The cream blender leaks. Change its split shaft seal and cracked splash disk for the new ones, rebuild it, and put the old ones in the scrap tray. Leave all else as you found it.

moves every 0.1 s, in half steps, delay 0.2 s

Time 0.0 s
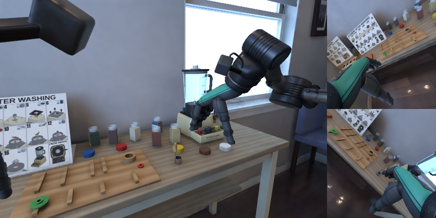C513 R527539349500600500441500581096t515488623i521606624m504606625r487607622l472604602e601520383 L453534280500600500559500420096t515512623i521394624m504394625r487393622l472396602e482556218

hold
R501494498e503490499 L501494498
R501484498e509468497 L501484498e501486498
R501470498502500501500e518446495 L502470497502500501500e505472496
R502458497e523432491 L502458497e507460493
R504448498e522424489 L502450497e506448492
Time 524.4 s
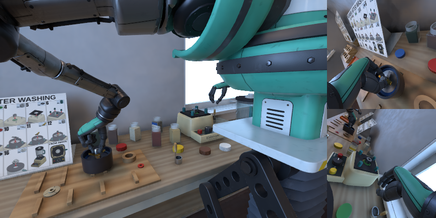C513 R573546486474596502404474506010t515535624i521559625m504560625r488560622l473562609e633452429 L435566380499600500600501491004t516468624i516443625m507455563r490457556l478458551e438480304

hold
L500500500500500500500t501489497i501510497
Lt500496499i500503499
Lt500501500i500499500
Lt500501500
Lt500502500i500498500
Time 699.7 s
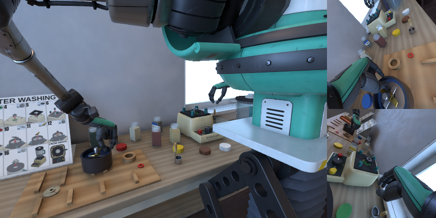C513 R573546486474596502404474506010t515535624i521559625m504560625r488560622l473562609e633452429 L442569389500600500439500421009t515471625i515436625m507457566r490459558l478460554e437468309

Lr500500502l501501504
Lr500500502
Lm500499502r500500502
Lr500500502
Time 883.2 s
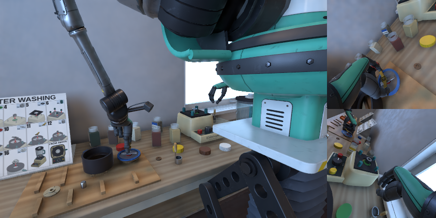C513 R573546486474596502404474506010t515535624i521559625m504560625r488560622l473562609e633453429 L461569392500600499510499400034t515488624i515421625m506456565r490459558l478459553e445444339

L500504500
L500504500
L500504500
hold
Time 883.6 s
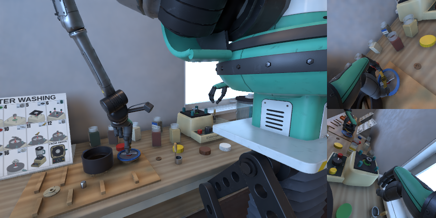C513 R573546486474596502404474506010t515535624i521559625m504560625r488560622l473562609e633453429 L461570392500600499510499400034t515488624i515421625m506456565r490459558l478459553e444444340

L500502500
L498502499
L498504499
L500504500t501493500i500506500m500499500r499499500
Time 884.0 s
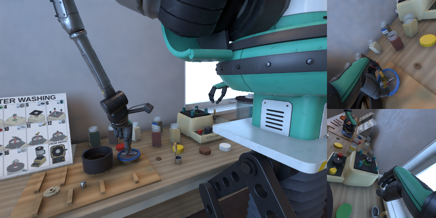C513 R573546486474596502404474506010t515535624i521559625m504560625r488560622l473562609e633453429 L461570392500600499510499400034t515488624i515421625m506456565r490459558l478459553e444445340

hold
hold
hold
hold
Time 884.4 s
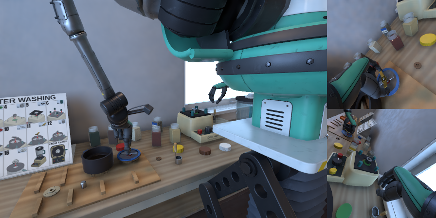C513 R573546486474596502404474506010t515535624i521559625m504560625r488560622l473562609e633453429 L461571392500600499510499400035t516488625i515421626m506455565r490458558l478459553e444446340

hold
L500500500
L500502500
hold
L501502498
L501502498
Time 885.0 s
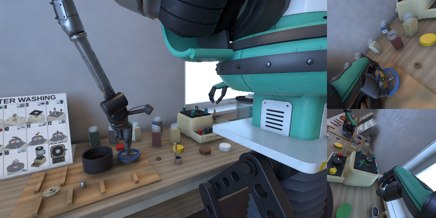C513 R573546486474596502404474506010t515535624i521559625m504560625r488560622l473562609e633453429 L461572392500600499510499400035t516488625i515421626m506455565r490458558l478459553e444446340

hold
L500502500
hold
L501502498
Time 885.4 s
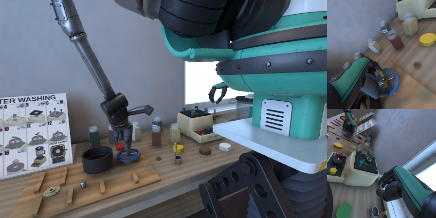C513 R573546486474596502404474506010t515535624i521559625m504560625r488560622l473562609e633453429 L461572392500600499510499400035t516488625i515421626m506455565r490458558l478459553e444446340

L501502498
L500502500
L500502500e496508492
L500502500e496508492
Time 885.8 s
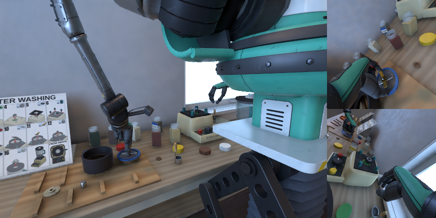C513 R573546486474596502404474506010t515535624i521559625m504560625r488560622l473562609e633453429 L461573392500600499510499400035t516488625i515421626m506455565r490458558l478459553e444447340

L500502500e497506498
L500502500e499502502
Lt499493499e499504502
L501504498
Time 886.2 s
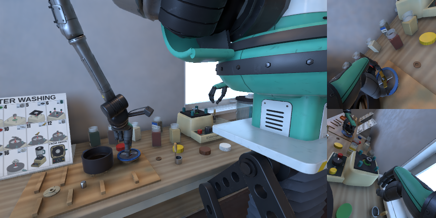C513 R573546486474596502404474506010t515535624i521559625m504560625r488560622l473562609e633452429 L461573392500600500510500400035t516488625i515421626m506455565r490458558l478459553e443448339

L500502500
Lt500492499i500506499
L500502500
hold
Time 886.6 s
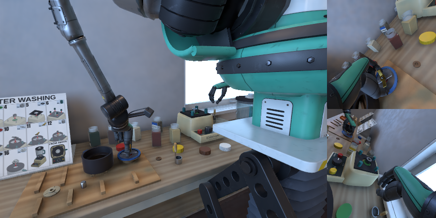C513 R573546486474596502404474506010t515535624i521559625m504560625r488560622l473562609e633452429 L461574392500600499510499400030t515485624i515425625m506455565r490458558l478459553e443448340

L500502500
hold
hold
hold
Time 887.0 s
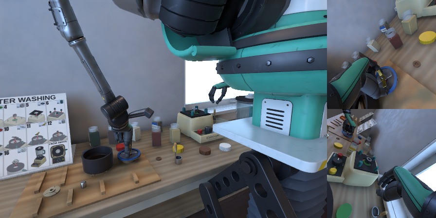C513 R573546486474596502404474506010t515535624i521559625m504560625r488560622l473562609e633452429 L461574392500600499510499400030t515485624i515425625m506455565r490458558l478459553e443449340

Lt500496500i500502500
Lt500499500i500501500
Lt500501500i500499500
Lt500502500i500498500
Lt500502500i500498500
Lt500502500i500497500
Lt500507500i500491500m500501503r500500502l500501502
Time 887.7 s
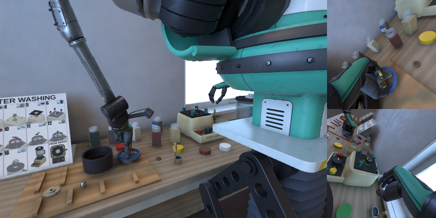C513 R573546486474596502404474506010t515535624i521559625m504560625r488560622l473562609e633452429 L461574392500600499510499400033t515488624i515423625m506455565r490458558l478459553e443449340

Lt500506500i500491500m500501505l501502503
Lm500500506l500501502
Lm500500505r500500502l500500502
Lm500500504l500500502
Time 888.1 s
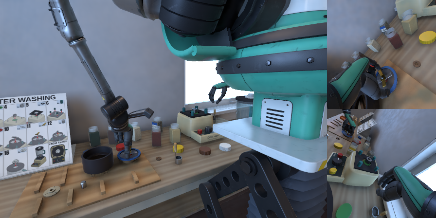C513 R573546486474596502404474506010t515535624i521559625m504560625r488560622l473562609e633452429 L461574392500600499510499400043t514493624i515414625m506456569r490458560l479460555e443449340

Lr500500502
Lt500499500r500500502l500500502
Lr500500502
Lr500500502l501500502
hold
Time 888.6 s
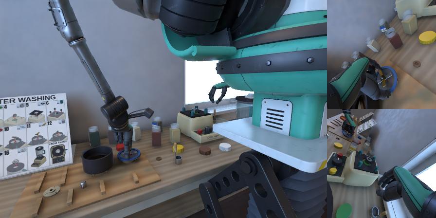C513 R573546486474596502404474506010t515535624i521559625m504560625r488560622l473562609e633452429 L461574392500600499510499400044t515494624i515413625m506456574r490459565l479460559e443449340

Lr500501501
hold
Lr500501501
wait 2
L500494500
L500490500
L502484501
L502482501
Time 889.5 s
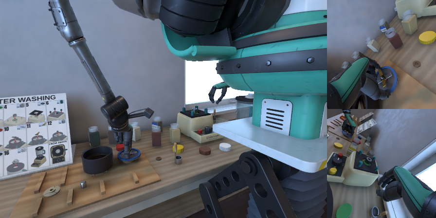C513 R573546486474596502404474506010t515535624i521559625m504560625r488560622l473562609e633452429 L461574392500600500510500400044t515494624i515413625m506456574r490460566l479460559e443448339

L500476500
L501472498
L501472498
L500474500
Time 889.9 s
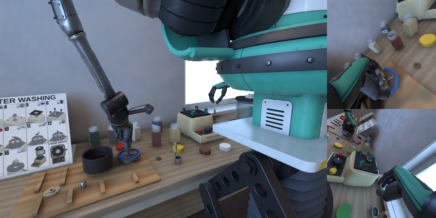C513 R573546486474596502404474506010t515535624i521559625m504560625r488560622l473562609e633452429 L461570392500600500510500400044t515494624i515413625m506456574r490460566l479460559e444444338

L500480500
L500486500
L498492499
hold
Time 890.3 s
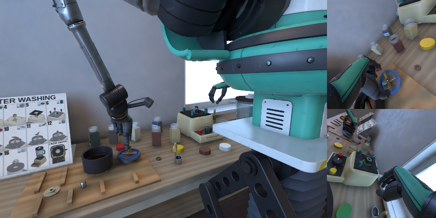C513 R573546486474596502404474506010t515535624i521559625m504560625r488560622l473562609e633452429 L461565392500600500510500400044t515494624i515413625m506456574r490460566l479460559e446440337

hold
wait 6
L503500499
L509500501501500496500
L522498500502502489500
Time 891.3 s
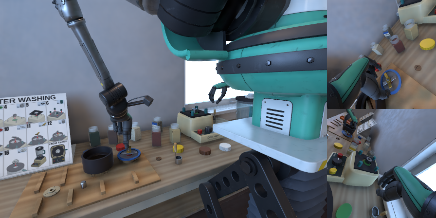C513 R573546486474596502404474506010t515535624i521559625m504560625r488560622l473562609e633452429 L461564392500600499510500400044t515494624i515413625m506456574r490460566l479460559e446439337

L535498502502504482500e489514478
L549496500503508478500e487518474
L562494499502510472500e482524466
L570486497503512468500e477530455
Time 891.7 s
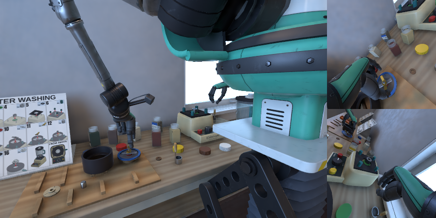C513 R573546486474596502404474506010t515535624i521559625m504560625r488560622l473562609e633453429 L468564392511599501507500400044t515494624i515413625m506456574r490460566l479460559e444442333

L577484494501514464500e476540447
L577480490500516461500e477548438
L576478484499516463500i500499500
L567474480497518469500
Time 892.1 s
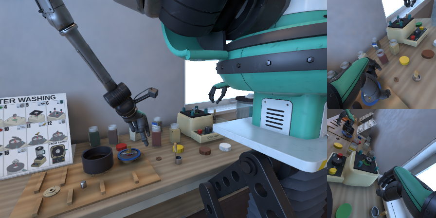C513 R573546486474596502404474506010t515535624i521559625m504560625r488560622l473562609e633453429 L484561391534594500497501400044t515494624i515413625m506456574r490460566l479460559e440449324

L556474478495518475500e487570420
L541480475494514481500e493576418
L523488477491508492500e502582416
L505496479490502500500e512590416
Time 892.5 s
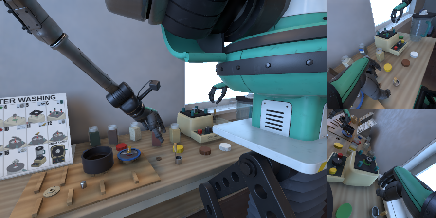C513 R573546486474596502404474506010t515535624i521559625m504560625r488560622l473562609e633452429 L497556387550586492486499401044t515494624i515413625m506456574r490460566l479460559e437462309

L483504486489494509500e521592420
L462508491486484517500e531588424
L440514492484474523500e539586430
L421518494485462529500e547586435
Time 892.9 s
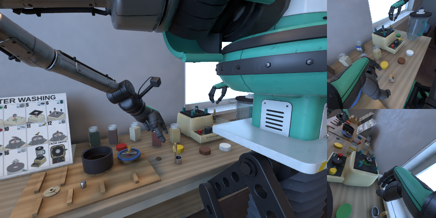C513 R573546486474596502404474506010t515535624i521559625m504560625r488560622l473562609e633452429 L494556384546588487490491401044t515494624i515413625m506456574r490460566l479460559e441480293

L405516493486450531500e552584441
L395512491487440533500e558578448
L387508481487432533500e564574457
L384502471488426531500e567568463
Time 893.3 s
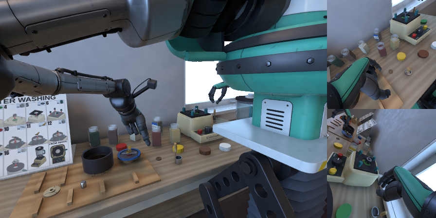C513 R573546486474596502404474506010t515535624i521559625m504560625r488560622l473562609e633453429 L475560382532594491525482405044t515494624i515413625m506456574r490460566l479460559e452497280

L387498459491422528500e566562470
L395496447492422526500e565556477
L405492440493424524500e561548482
L419492434495428521500e557542488
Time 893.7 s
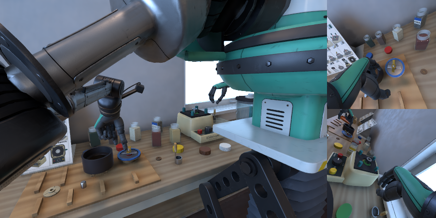C513 R573546486474596502404474506010t515535624i521559625m504560625r488560622l473562609e633453429 L452560375518598498573485434044t515494624i515413625m506456574r490460566l479460559e466510274

L433490435496436519500e550536491
L448492438496444517500e542530495
L461492447496454512500e536522498
L472494459498464511500e527514499
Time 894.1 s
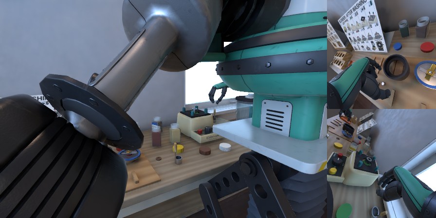C513 R573546486474596502404474506010t515535624i521559625m504560625r488560622l473562609e633453429 L437558362505600501597495475044t515494624i515413625m506456574r490460566l479460559e477518272

L483494471497476508500e517508500
L491498484499488504500e506504499
Le500502500
hold
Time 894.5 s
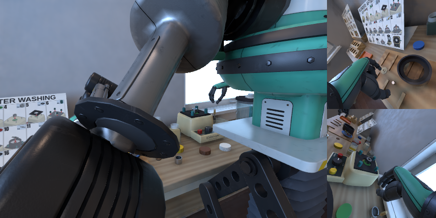C513 R573546486474596502404474506010t515535624i521559625m504560625r488560622l473562609e633452429 L433557355500600501600500494044t515494624i515413625m506456574r490460566l479460559e482520271

hold
hold
L500502500t500498500i500503500
L500508500t500493500i500508500
L500518500t500488500i500513500
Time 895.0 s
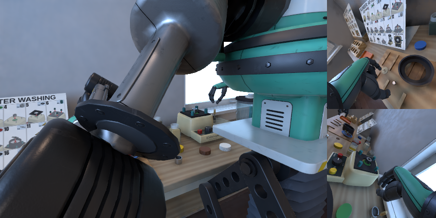C513 R573546486474596502404474506010t515535624i521559625m504560625r488560622l473562609e633453429 L433557355500600501600500494043t515493624i515413625m506456574r490460566l479460559e482520271

L501526498t500489500i500513500
L501532498t500490500i500510500
L500536500t500493500i500504500
L500538500497500501500t501501500i501502500
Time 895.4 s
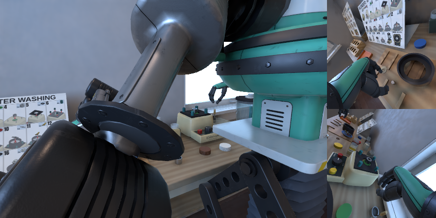C513 R573546486474596502404474506010t515535624i521559625m504560625r488560622l473562609e633453429 L433562355500600501600500494023t515480624i515428625m506456574r490460566l479460559e483521271

L500540500t501497499i501507499m500500498r500500498l500500498
L500542500t500498500i500502500m500500501r501500500l500501500
L500542500t500496500i500502500m500500501e504502501
L500536500t500500501i500498501r500500501l500500501e503500499
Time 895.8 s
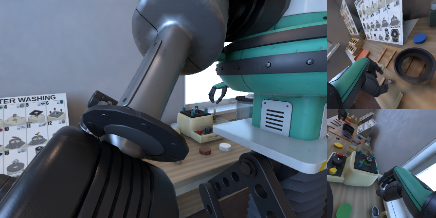C513 R573546486474596502404474506010t515535624i521559625m504560625r488560622l473562609e633453429 L433571355500600499600500494017t515477624i516433625m506457573r490460565l479461558e484522272

L501532498t500499500i500502500e503500499
L500522500t499500500i500499500
L500514500t500499500i499499500
Lt500501500
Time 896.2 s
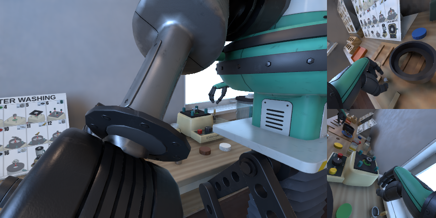C513 R573546486474596502404474506010t515535624i521559625m504560625r488560622l473562609e633453429 L433577355500600499600500494016t515475624i516432625m506457574r490460566l479461559e485522272

hold
hold
L502500501t500498500i500502500
L503502502t501493499i501506499m500500498r500500499l500500499
L503504502t500499500i500501500m499500500r500500501l501500500
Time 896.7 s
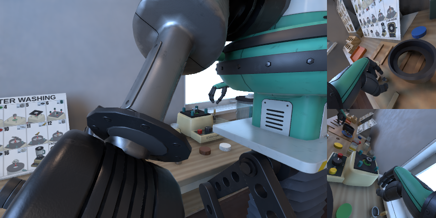C513 R573546486474596502404474506010t515535624i521559625m504560625r488560622l473562609e633453429 L433578355500600499600500494017t515476624i515431626m506457574r490460566l479461559e485522272

L503506502t500496499i500505499m500500499r500500499l500500499
L502506501t499501500i499499500m500500501r500500501l500500501
L502506501t500498500i500503500r500500499l499500500
L500506500t501496499i501504499m500500497r500500497l500500498
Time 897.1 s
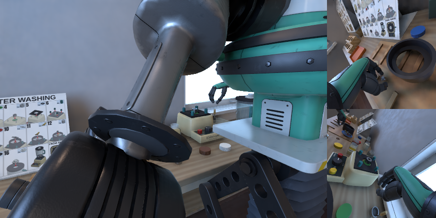C513 R573546486474596502404474506010t515535624i521559625m504560625r488560622l473562609e633453429 L434579356500600499600500494011t515472624i515435625m506457573r490460565l479461559e485523272

Lt500501500i500499500m500500501r500500501l501500500
L501502498t500502501r500500502l501500501
Lr500500502
hold
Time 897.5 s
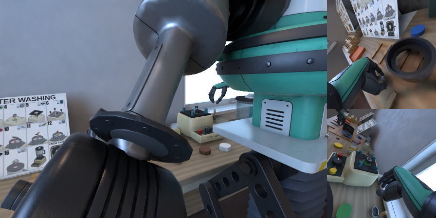C513 R573546486474596502404474506010t515535624i521559625m504560625r488560622l473562609e633453429 L434580356500600499600500494011t515472624i516435625m506457574r490460566l479461559e485523273

L500500500
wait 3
Lt500494500i500504500
L498500499
Lt500494500i500504500
Lt500495500i500504500
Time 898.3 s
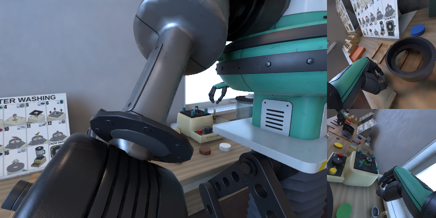C513 R573546486474596502404474506010t515535624i521559625m504560625r488560622l473562609e633453429 L434580355500600499600500494006t515468625i515437625m506457575r490460566l479461559e485523272

L498498499t500500499i500504500
Lt500497499i500503499m500500499
Lt500492497i501506497m500500497r500500498l500500498
Lt501487496i502509496r500500497
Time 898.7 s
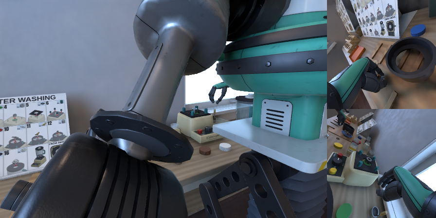C513 R573546486474596502404474506010t515535624i521559625m504560625r488560622l473562609e633453429 L433580355500600499600500494004t515467624i515439626m506457574r490460566l479461559e485523272

Lm500500497r500500497l500500497
Li501509498m500500497r500500497
Lt501490497m500500497r500500497l501499498
Lm500500497r500500497l501499498
